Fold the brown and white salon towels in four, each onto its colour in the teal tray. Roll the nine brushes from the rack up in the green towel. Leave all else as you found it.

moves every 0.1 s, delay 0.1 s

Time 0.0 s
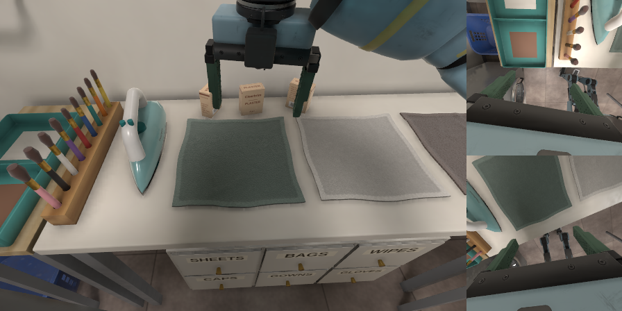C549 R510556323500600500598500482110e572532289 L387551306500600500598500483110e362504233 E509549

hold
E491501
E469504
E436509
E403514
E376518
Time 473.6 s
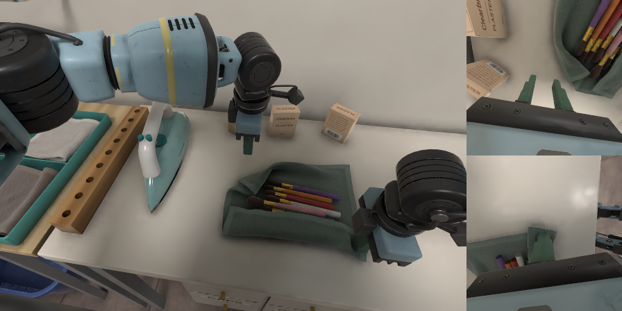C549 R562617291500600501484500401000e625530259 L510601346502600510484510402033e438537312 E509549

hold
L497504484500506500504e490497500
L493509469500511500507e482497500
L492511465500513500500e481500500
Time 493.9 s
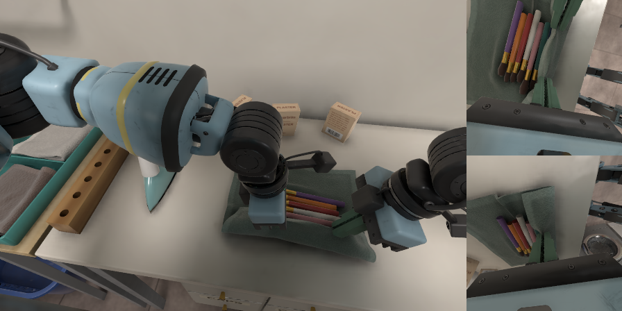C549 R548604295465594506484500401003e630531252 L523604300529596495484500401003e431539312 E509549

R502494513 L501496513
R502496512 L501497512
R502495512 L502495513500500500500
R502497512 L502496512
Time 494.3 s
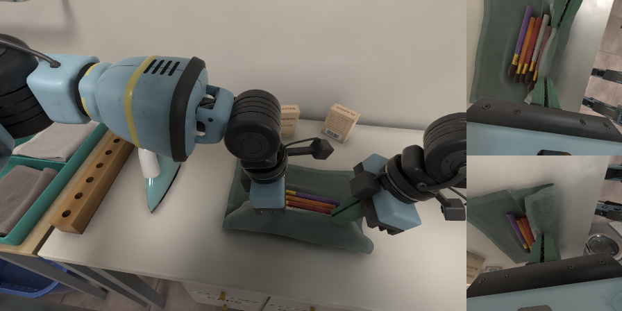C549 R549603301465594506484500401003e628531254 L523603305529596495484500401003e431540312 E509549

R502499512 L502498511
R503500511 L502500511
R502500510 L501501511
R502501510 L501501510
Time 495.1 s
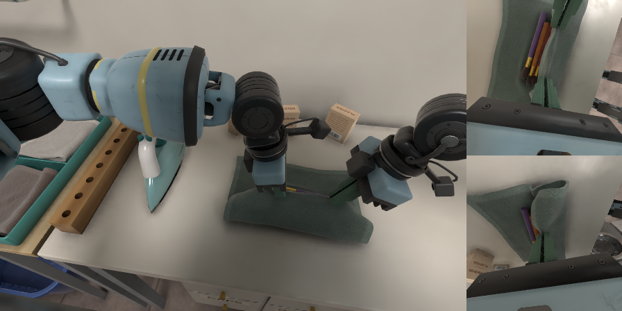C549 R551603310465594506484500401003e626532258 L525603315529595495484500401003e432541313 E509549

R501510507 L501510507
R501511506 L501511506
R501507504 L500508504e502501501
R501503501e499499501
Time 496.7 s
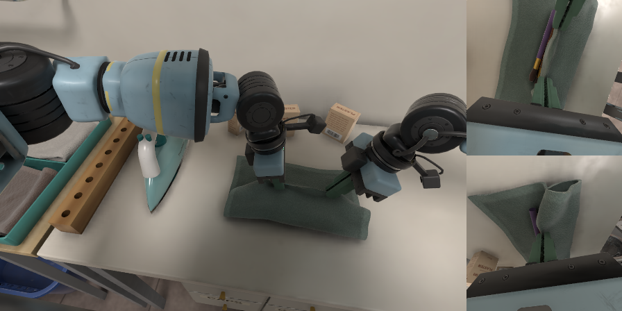C549 R552606316465594506484501401003e624533261 L526606321529596495484500401003e434542313 E509549

R501508504 L501508506
R501509503 L500509505
R501510502 L500509504
R500509501500500500514 L500510502500500500515
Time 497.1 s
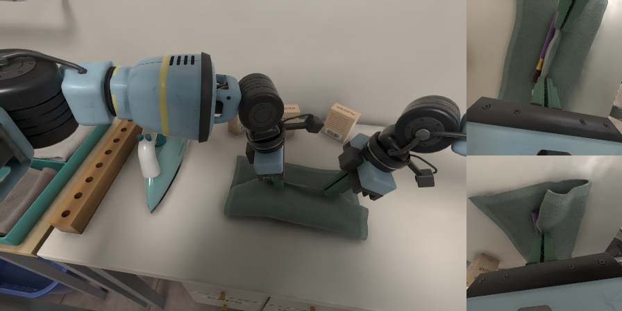C549 R552609318465594506484500401003e623535262 L527609324529595495484500401003e435545313 E509549

R500506502500500500506 L500507503500500501506
R501502504500500500514 L500502504500500501508
R501500505 L501499504500500500500
R501500505500500500516 L501500504500500500508
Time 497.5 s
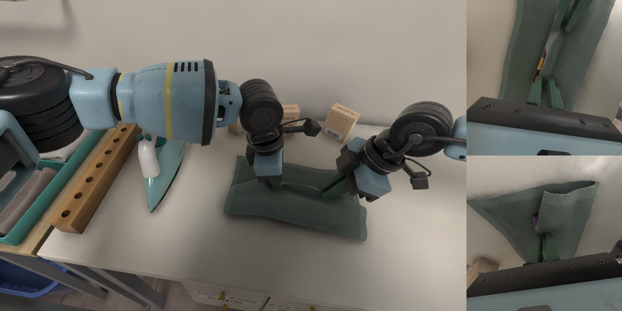C549 R552612319465594506484500401010e623536263 L527611325529596495484500401017e436546313 E509549

R500500504 L501500504
R500500504500500500508 L501500504500500500509
R501500504 L501500504
R501498504 L501499504500500500503
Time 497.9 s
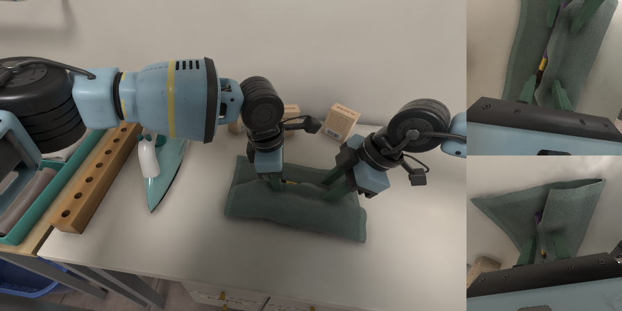C549 R553612321465594506484500401034e622537264 L527611327529596495484500401034e437547313 E509549

R500492503 L500492503
R500485502 L500485501500500499503
R501482502 L500481500
R500483502 L500483499
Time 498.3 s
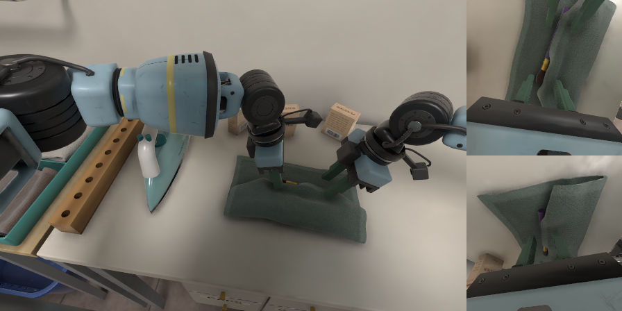C549 R553608322465594506484500401034e622535264 L527608328529596495484500401040e437545313 E509549

R500490502e499492500 L500490500
hold
R500500500
hold
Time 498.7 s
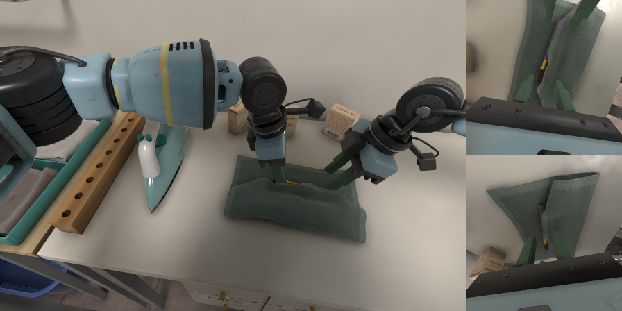C549 R553604323465594506484500401034e621533264 L527604328529595495484500401040e436544313 E509549

R499500500500500501500 L500499500500500500510
R496503499501500507500 L499499498499500498500
R493506498502500513500 L499498496497500495514
R492508497503500515500 L498498496496500494500
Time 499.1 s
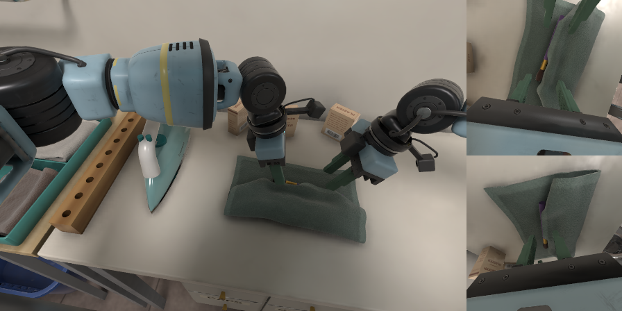C549 R552604323461592506484500401034e622535263 L527604328530595494484499401050e436544313 E509549

R491507498503500514500 L498498496497500494513
R494509498501500509500 L498498495496499494500
R498511499 L499497494495499494512
R500513500500500501500 L499498494495500494500
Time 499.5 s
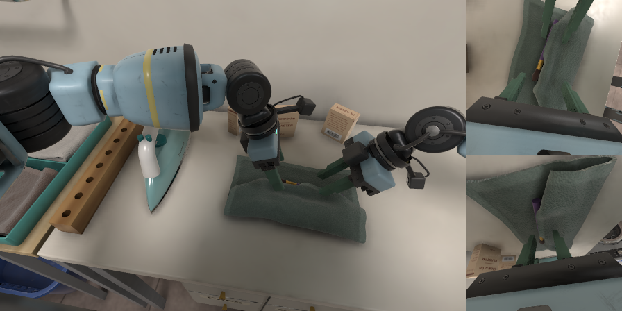C549 R549608322445583509484500401034e626542259 L526602326539592489484495401073e430547313 E509549

R500512499500500500495 L500498495495500494505e491505500
R500507499e500501501 L500499496496500496500
R500502499500500500494 L501500496497500497505
L501499497497499497500
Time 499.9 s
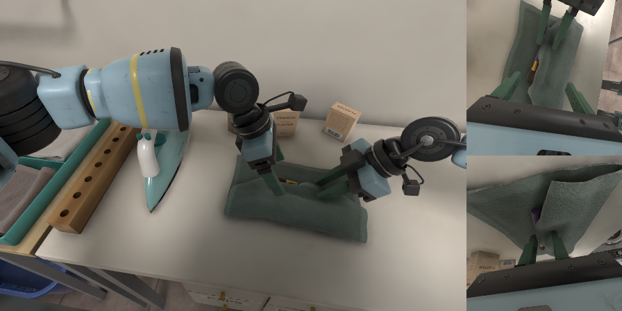C549 R549611321444583509484500401029e626543259 L526601323546587483484489402090e426548312 E509549

R500501499500500500494 L501501498496499498505
R500501499 L501501498497500498500
R500501499500500500495 L501501497497500498505
R500500499 L501500497497500498500
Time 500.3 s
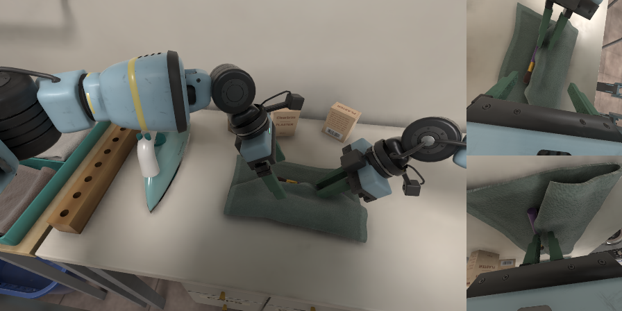C549 R549611321444582509484500401017e626543259 L526601322549585479484485402100e426550312 E509549

R500500498500500500496 L501500498497499498505
L501501498497499498500
R500500499500500500495 L501501497497500498500
L502501498497500499500
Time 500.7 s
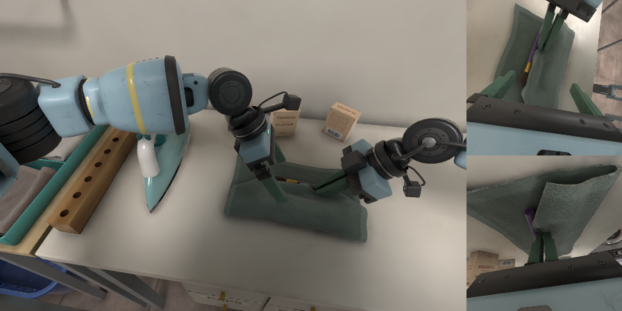C549 R549611320444582509484500401005e627543258 L527601321552582476485481403110e425552311 E509549

L503501499497500500500
R500496499 L503501499
R500492498 L502501500
R500489498 L502500500
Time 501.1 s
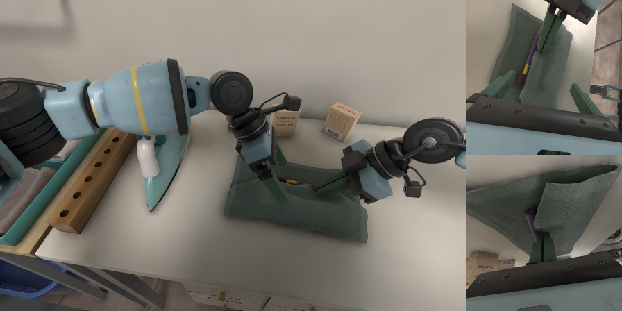C549 R549610320444582509484500401002e627543258 L528601320552581473484478404110e426553311 E509549

R500489498 L502501499
R499489496 L502502499
R499489494 L501504499
R499488493 L501504499
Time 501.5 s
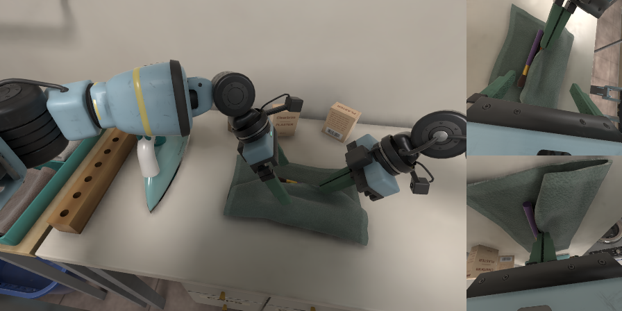C549 R549606318444582509484500401002e628541257 L529602320552581473484478404110e426554311 E509549

R499489493 L502503498
R499493495
R500498498 L500501500
hold
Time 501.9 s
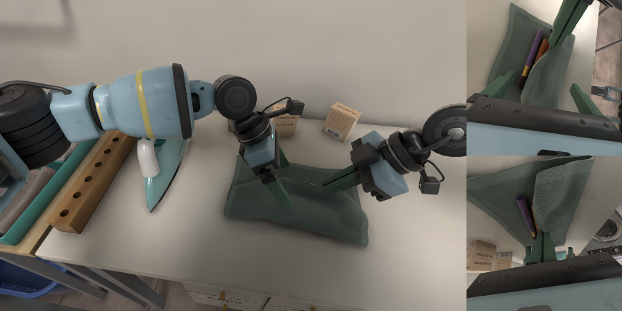C549 R548602316444582510484500401002e629539255 L529603320552581473484478404110e427554312 E509549

hold
hold
hold
R499493496 L503505499
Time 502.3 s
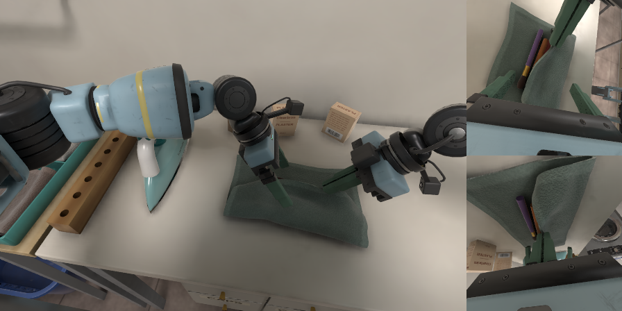C549 R548602316444582509484500401002e629539254 L529603320552581473484478404110e427555311 E509549

R498486492 L506510498
R498483490 L507512498
R499485490e503490494 L507511498
R499488490 L506510498
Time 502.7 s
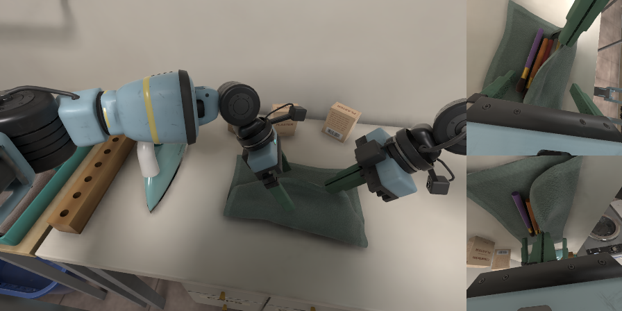C549 R548597313444582510484500401002e630537253 L531606319552581473484478404110e429557311 E509549

R498491490 L505508498
R498493491 L504507498
R499494492 L503506498
R499496495 L501504495
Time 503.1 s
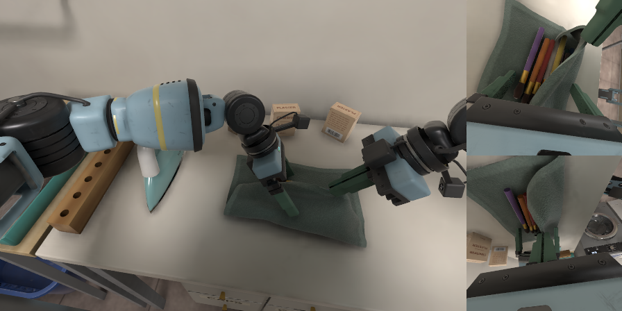C549 R547593309444582509484500401002e631534250 L533610318552581473484478404110e431559311 E509549

L500501492e497497500
R500500499 L499500491e496496500
L498500491e495498500
L498500491e495499500
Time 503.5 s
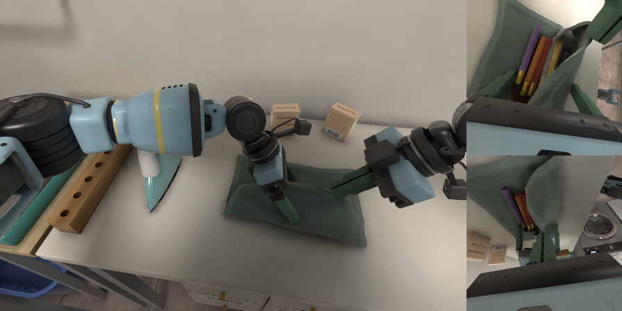C549 R547592307444582509484500401002e632534249 L534611315552581473484478404110e430558311 E509549

L499500491501500500500e496499500
R500500499 L500502493504500499500e496497500
L499504496507500498500
R500501499 L499504498509500498500
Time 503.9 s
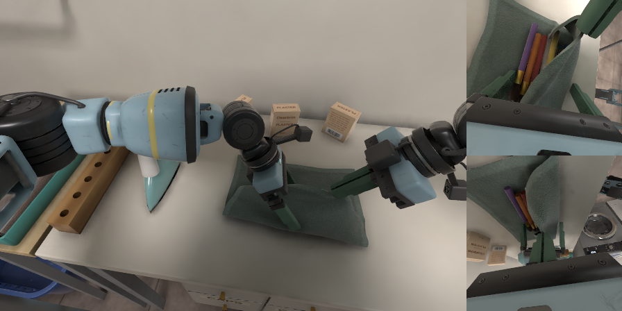C549 R547592307444582509484500401002e632534249 L533612312553581475484481403110e429557311 E509549

R499501499 L500505499509500499500
R499501499 L500505498509500499500
R500501499 L500504497509500499490
R500501498 L499503496506500499500
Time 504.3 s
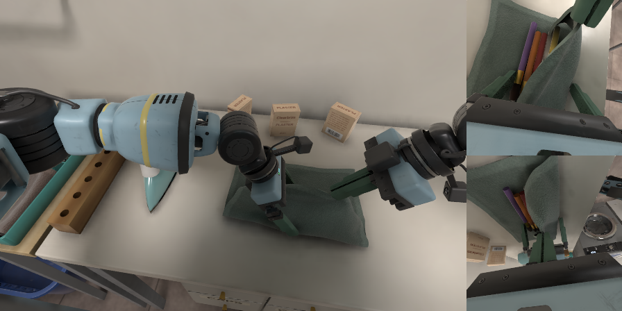C549 R547592307444582509484500401002e632534249 L533614311555583487484495401110e427556311 E509549

R500501497 L499501495502500500490
R500501498 L499500495500500500500
R500502498 L499500494500500500490
R499502498 L499501494500500500491
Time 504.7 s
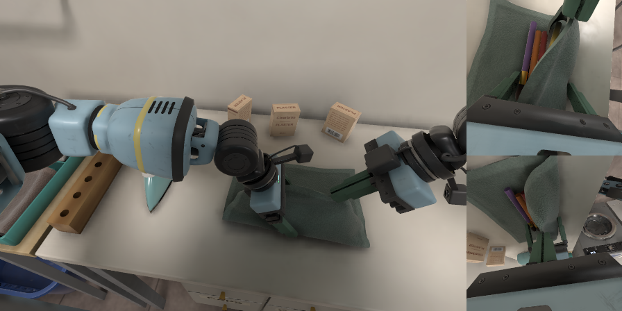C549 R547592306444582509484500401002e632534248 L532614309555583491484500401093e426555311 E509549

R499501498 L499500494500500500493
R500501498 L499500495
R500501498 L499500495500500500489
R500501498 L499501496
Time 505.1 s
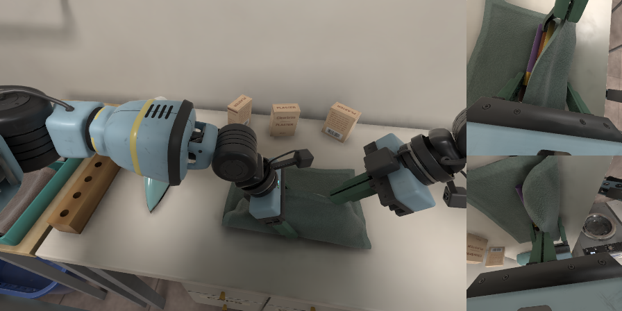C549 R546593305444582509484500401002e633535248 L532614307556583491484500401077e425555311 E509549

R500501498 L500500495499500500493
R500502498 L500500495
R500502498 L499500495500501500493
R500501498 L499500495
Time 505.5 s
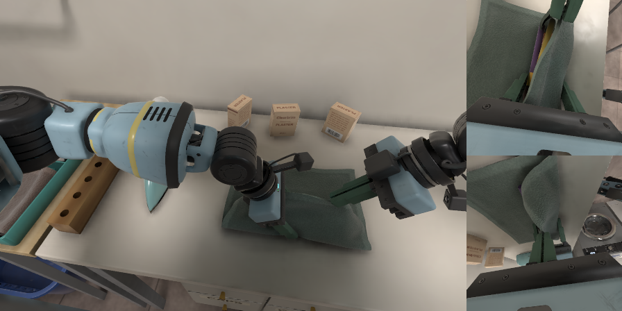C549 R546594304444582509484500401002e633535247 L532614305556583491484500401064e425555311 E509549

L499500496500500500500
R500501499
L500500499
R500500500
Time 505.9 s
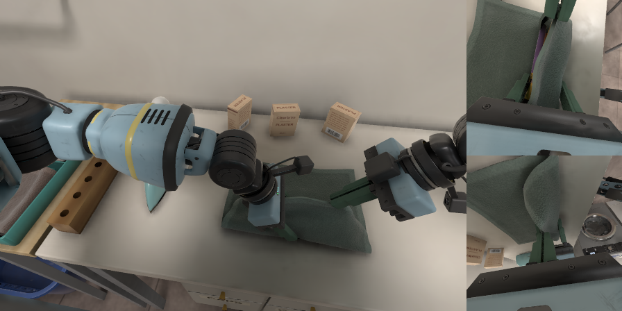C549 R546594303444582509484500401002e633535247 L531614303556583491484500401057e425556311 E509549

hold
hold
hold
R500502505
R501504509
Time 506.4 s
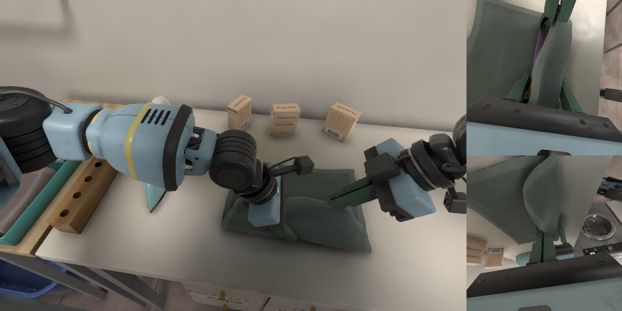C549 R546594304444582509484500401002e633535247 L531614303556583491484500401057e425556311 E509549

R502506510
R502508510
R501510510
R501512510
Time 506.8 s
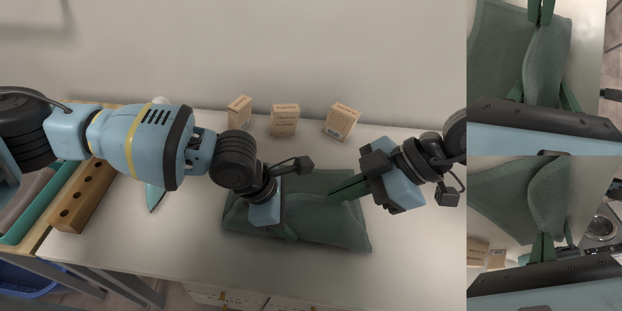C549 R547597308444582509484500401002e632536250 L531614303556583491484500401057e425556311 E509549

R501513509
R501514507
R501515505e497503505
R501515503
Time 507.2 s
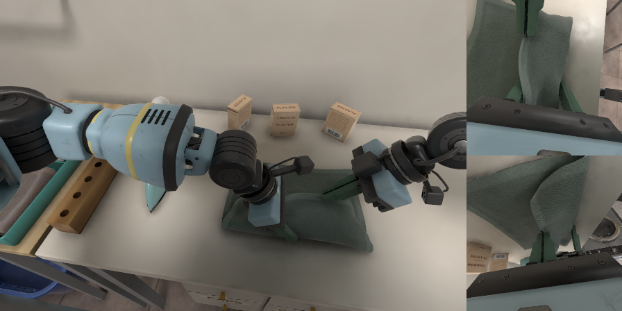C549 R547603311444582509484500401002e630539252 L531614303556583491484500401057e425556311 E509549

R501514502
R501513500
R500511500
R500509500
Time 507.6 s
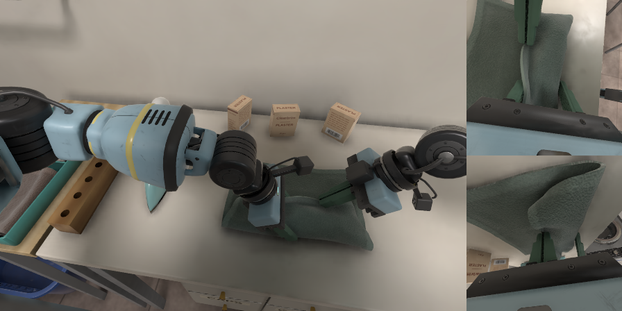C549 R548609312444582509484500401002e630541254 L531615303556583491484500401057e425556311 E509549

R500509499
R500508498
R500506498
R500505498
